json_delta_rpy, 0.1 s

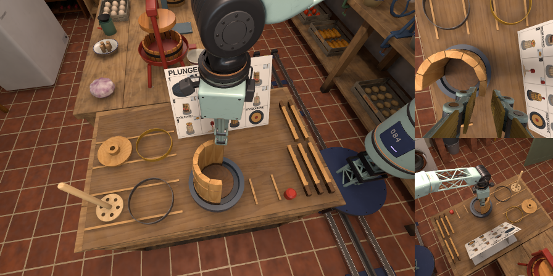R 930 4 1113, -4 -5 -100, -27 -96 6, 30. Camera 1010 291 1593, -6 -50 -86, -99 16 -2

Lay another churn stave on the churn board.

{"arm": {"position": {"x": 2.0, "y": -0.3, "z": -10.0}, "rotation": {"roll": 0.0, "pitch": 0.1, "yaw": 0.3}}}
